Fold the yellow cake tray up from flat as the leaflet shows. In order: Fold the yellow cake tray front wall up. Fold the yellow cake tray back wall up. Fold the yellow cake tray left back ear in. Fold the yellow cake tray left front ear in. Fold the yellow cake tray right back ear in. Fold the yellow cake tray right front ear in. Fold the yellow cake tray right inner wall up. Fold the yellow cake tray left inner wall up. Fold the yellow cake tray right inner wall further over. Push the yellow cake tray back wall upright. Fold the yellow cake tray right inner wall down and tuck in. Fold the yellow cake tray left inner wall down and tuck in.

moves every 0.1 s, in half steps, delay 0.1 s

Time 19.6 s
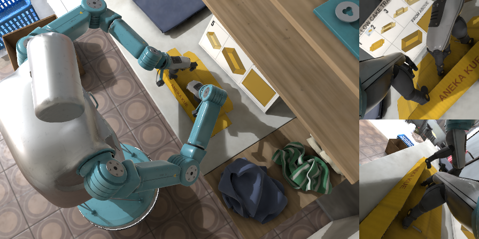C569 R496838399501600501446500584077t515484620i515608623m506544574e484799316 L485828424507600503408507461034t515487611i515419612m506456574e402773460

Ri505500500 L574494536491500521500t500501501
Ri505500500 L574526536492500518500e554488465
Ri505500500 L563546533495500512500
Ri505500500 L542550525
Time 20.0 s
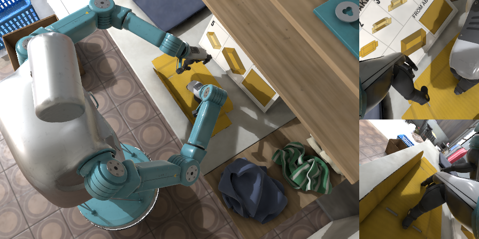C569 R496838399501600501446500584077t515484620i515608623m506544574e484799316 L497827430494600498408494461035t515487611i515419612m506456574e412768455

Ri505500500 L524544514
Ri505500500 L510528506500500500500
Ri505500500
Ri505500500
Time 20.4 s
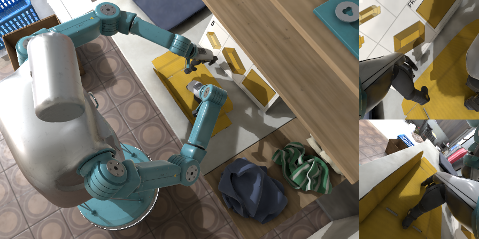C569 R496838399501600501446500584077t515484620i515608623m506544574e484799316 L503835433492600497408491461035t515488611i515419612m506456574e417771450

Ri505500500
Ri505500500
Ri505500500
Rt499500500i505500500 L499508503
Ri505500500 L497516502
